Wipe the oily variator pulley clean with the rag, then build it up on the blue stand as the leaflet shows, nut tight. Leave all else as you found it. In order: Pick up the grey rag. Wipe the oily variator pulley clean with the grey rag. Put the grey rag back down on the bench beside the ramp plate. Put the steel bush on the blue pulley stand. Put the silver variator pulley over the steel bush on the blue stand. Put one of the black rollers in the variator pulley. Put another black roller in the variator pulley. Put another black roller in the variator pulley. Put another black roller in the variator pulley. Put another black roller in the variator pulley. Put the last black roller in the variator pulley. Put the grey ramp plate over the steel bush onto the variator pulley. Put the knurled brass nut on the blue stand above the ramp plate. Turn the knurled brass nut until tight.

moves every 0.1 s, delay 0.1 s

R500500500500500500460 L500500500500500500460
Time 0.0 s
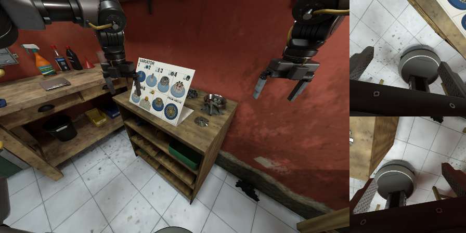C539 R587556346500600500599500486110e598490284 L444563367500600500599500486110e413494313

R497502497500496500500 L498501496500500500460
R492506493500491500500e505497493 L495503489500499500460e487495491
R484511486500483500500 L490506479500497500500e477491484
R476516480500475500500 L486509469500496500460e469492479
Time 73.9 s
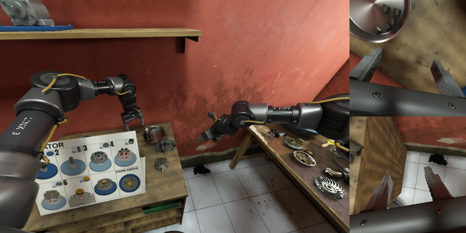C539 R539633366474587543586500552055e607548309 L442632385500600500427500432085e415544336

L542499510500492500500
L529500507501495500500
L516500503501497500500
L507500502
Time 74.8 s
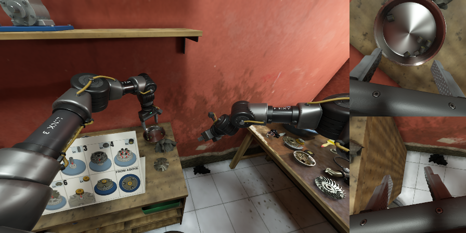C539 R539633366474587543586500552055e607548309 L458631389499600500434500425085e429546338

L500506496500483499460
L500508495500476500460e495503500
L500512493500469500464e493508500
L500513493500464500500e494507500
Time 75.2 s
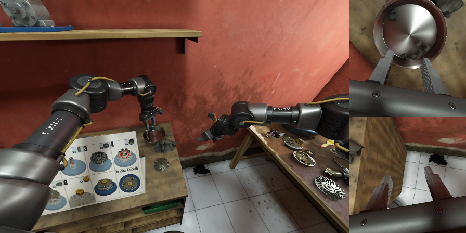C539 R539633366474587543586500552055e607548309 L458634388500600500456500410033e427547338

L500515492500460500500e493509500
L501515493500459500500e493512501
L501515493500461500500e494511501
L500515494500466500500e495510501
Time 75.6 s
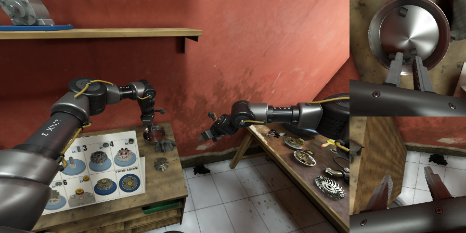C539 R539633366474587543586500552055e607548309 L459640385500600501509501400019e424551338

L500516495500474500500e497510501
L500517497500481500500
L500516498500489500500
L500514499500494500500
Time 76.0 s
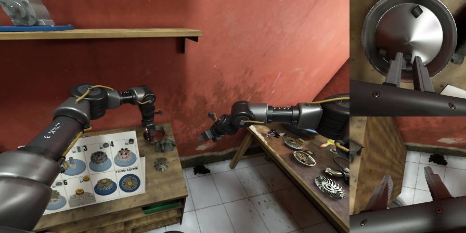C539 R539633366474587543586500552055e607548309 L459647383499600500542500409019e424556338

L500509500
L501505500500499499481
hold
L500500500500500500500
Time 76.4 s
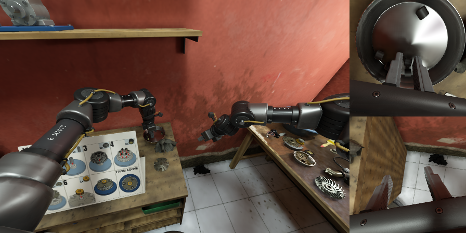C539 R539633366474587543586500552055e607548309 L459650383500600500545500411019e424558338

hold
L500500500
hold
L500498499
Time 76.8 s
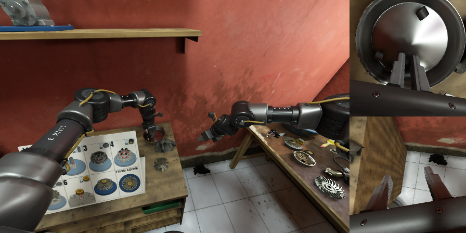C539 R539633366474587543586500552055e607548309 L459650383500600500545500411012e424558338

L500490500
L498480500
L489470498500501500500e485475498
L476466495500502500500e475468495
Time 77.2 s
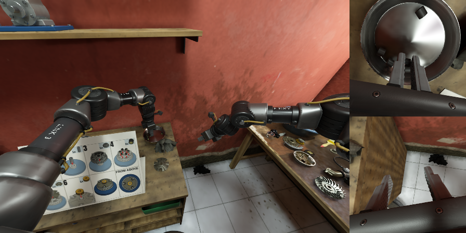C539 R539633366474587543586500552055e607548309 L457643383500600500544501410012e422553338

L456474492500503500500e460474491
L441487489499503500500e449486487
L432495488499504500500e444494483
L431496489500504500500e446495480
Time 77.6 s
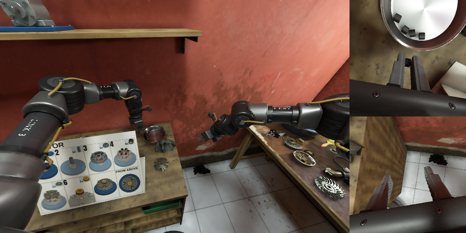C539 R539633366474587543586500552055e607548309 L437636379500600500540500408012e403546333

L432496488500504500500e449493477
L433496488500504500500
L433495487500504500500
L432496488500504500500
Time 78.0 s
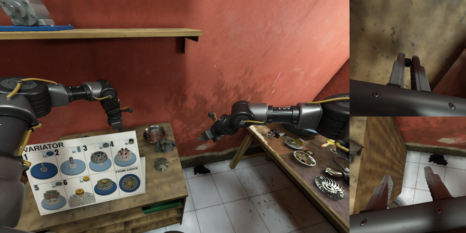C539 R539633366474587543586500552055e607548309 L409634375500600501535500406012e383544323

L432496488500504501500
L432496488500504501500
L432495489500504501500
L432496488500504500500
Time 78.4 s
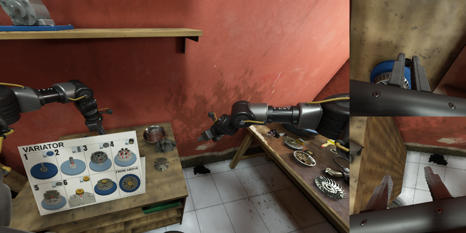C539 R539633366474587543586500552055e607548309 L382633370500600500529500404012e370544313

L435496489500504500500
L440497489500504501500
L452500492500503501500
L466505494500502501500
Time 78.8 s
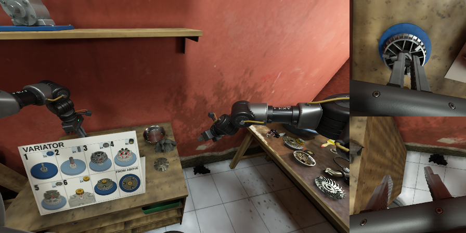C539 R539633366474587543586500552055e607548309 L359632366500600500524500403012e364545307

L481513497
L491520498500501501500
L497521500500501500500
L500518500500501500500
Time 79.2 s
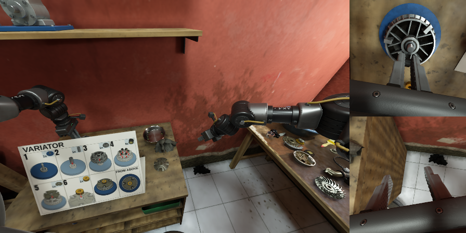C539 R539633366474587543586500552055e607548309 L353639365500600500523500403012e364549308

L501509500
L501503500
L500500500
hold
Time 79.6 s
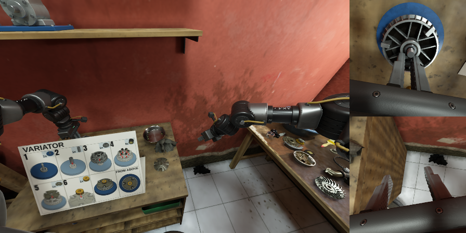C539 R539633366474587543586500552055e607548309 L353641365500600500522500403012e364550308

hold
hold
L499500499
hold
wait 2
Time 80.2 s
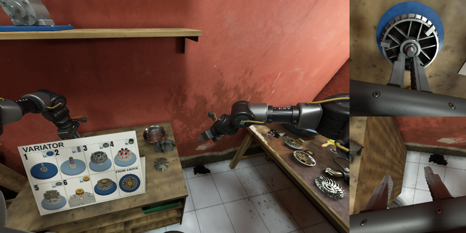C539 R539633366474587543586500552055e607548309 L353641365500600500522500403012e364550308

L500500500500500500514
L500500500500500500503
hold
L500498500
L500494500
L501487500
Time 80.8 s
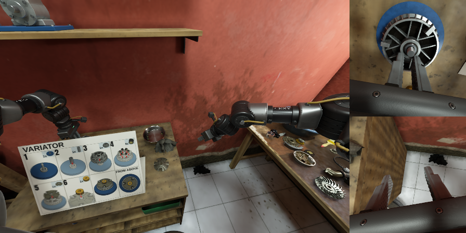C539 R539633366474587543586500552055e607548309 L353641365500600500522500403015e364550308

L503481500500500500486
L517481504
L534485509
L550494514
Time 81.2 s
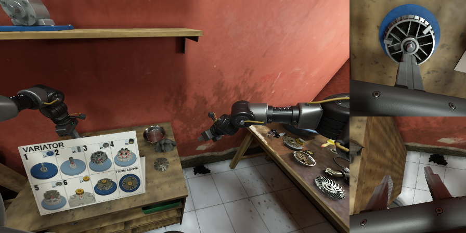C539 R539633366474587543586500552055e607548309 L357634366500600501522501403000e365546308

L558501516
L562505517499501500500e525497523
L562506517
L563506517
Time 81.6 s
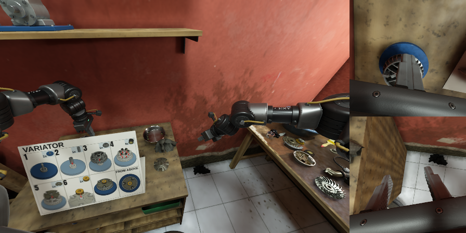C539 R539633366474587543586500552055e607548309 L380634372499600500522500402000e374545316

L563506517
L563506517500501499500
L562506517
L562506517501501500500
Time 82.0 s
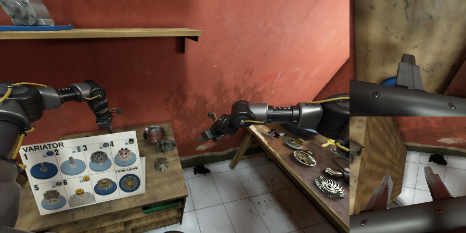C539 R539633366474587543586500552055e607548309 L405637379500600500521500402000e388547326

L562506517501501500500
L563506517e552503521
L562506517500501500500e554504519
L560505516500501500500
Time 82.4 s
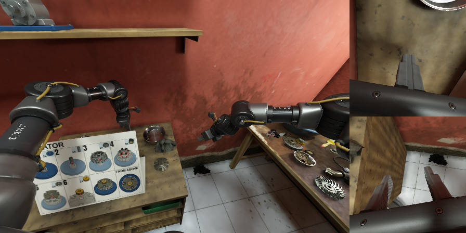C539 R539633366474587543586500552055e607548309 L429639386500600500520500402000e408549335

L556505515
L546504513
L534503509
L520501505
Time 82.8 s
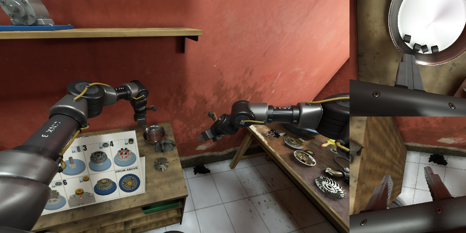C539 R539633366474587543586500552055e607547309 L450641392500600500519500402000e428553338

L511501503
hold
hold
L500500500
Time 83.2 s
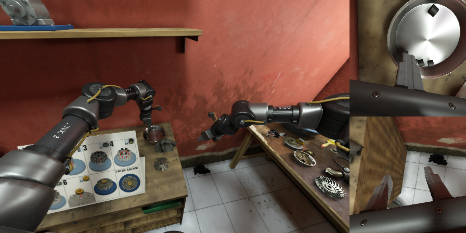C539 R539632366474587543586500552055e607547309 L454641393500600500519500402000e432554339

hold
L500500500500501500500
hold
hold
hold
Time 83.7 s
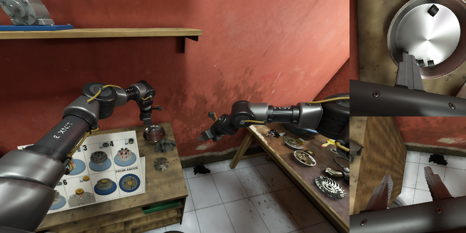C539 R539633366474587543586500552055e607547309 L454642393500600500519500402000e432554339

L496505499500498500500
L493511499500497500500
L491515499500496500500
L493513500
L496511499
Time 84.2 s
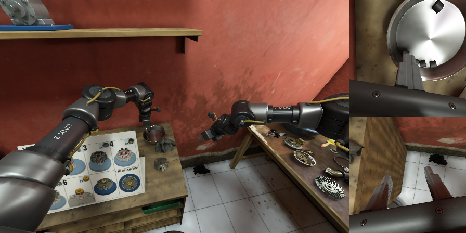C539 R539632366474587543586500552055e607547309 L452646393500600500523500403000e430557339

L499509499
L500506500500499500500
L500503500
L502502501500500500500
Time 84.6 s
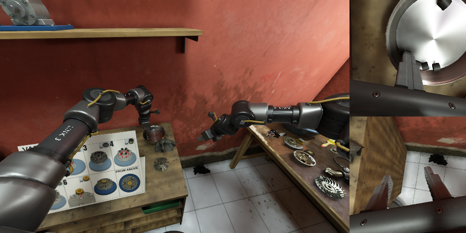C539 R539632366474587543586500552055e607548309 L451648393500600500524500403000e430559339

L505502501
L509502502
L511502503
L513502504
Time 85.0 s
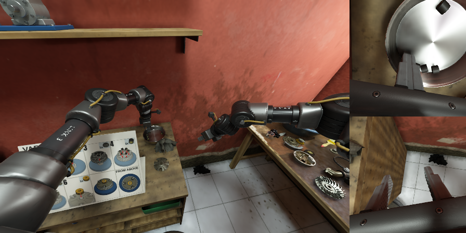C539 R539632366474587543586500552055e607548309 L454648393500600500523500403000e433559339

L514502504
L513498503
L509494502
L497494496500504500500
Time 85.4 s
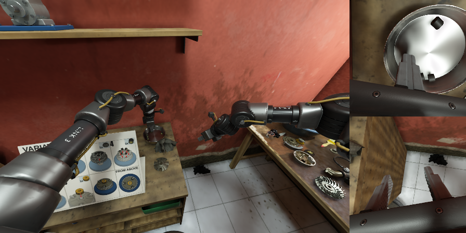C539 R539633366474587543586500552055e607547309 L459648394500600500523500403000e440560338

L485496489500509500500
L476499484500512500500
L475500484500512499500
L483504488500509499500
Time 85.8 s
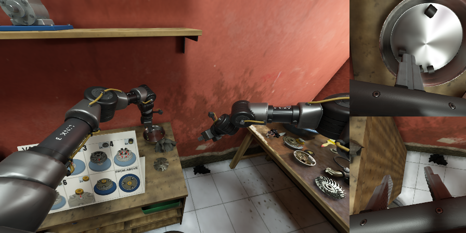C539 R539632366474587543586500552055e607547309 L453647390500600500511500401000e425556338

L492507493500505500500
L499506497
L500503500
L502502500
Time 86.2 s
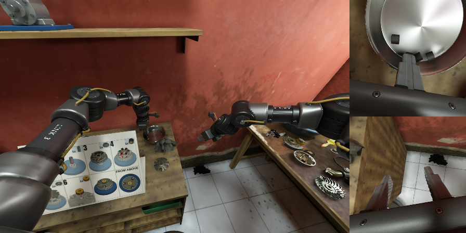C539 R539632366474587543586500552055e607547309 L449648388500600500505500400000e421556338

L505502501
L509502501
L512502501
L515502502
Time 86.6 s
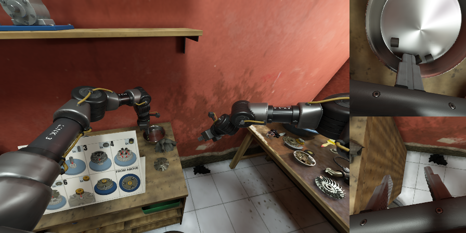C539 R539632366474587543586500552055e607548309 L452648388500600500505500400000e424557338

L515501502
L513498502
L510493501500500500519
L504488500
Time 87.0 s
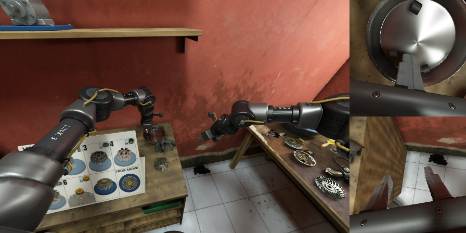C539 R539633366474587543586500552055e607547309 L457648388500600500505500400000e429557338

L498485498
L495487497
L495489498e494488499
hold
